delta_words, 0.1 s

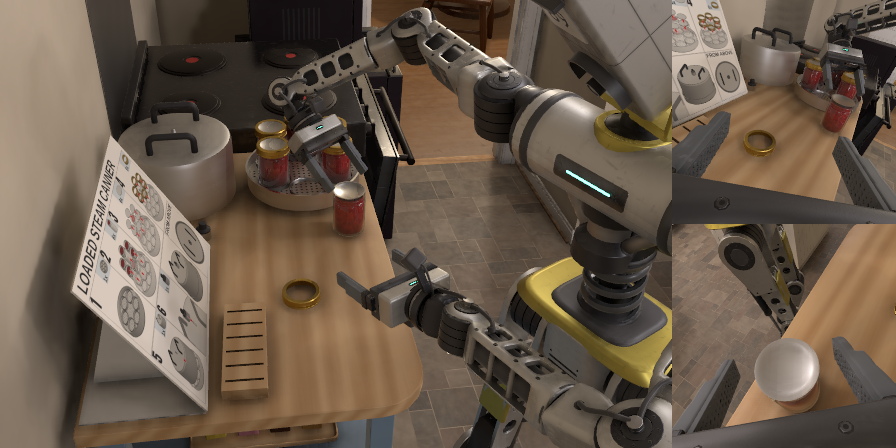R 24 768 1225, 58 60 -55, -70 0 -72, 85. L 61 713 870, -55 18 82, 83 0 55, 94. Base. Camera 891, 0 59 81, 100 -1 0

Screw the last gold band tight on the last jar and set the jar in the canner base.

R left 12 up 15 near 10 tipaway 1 tipleft 1 open 3 L right 0 B500500500
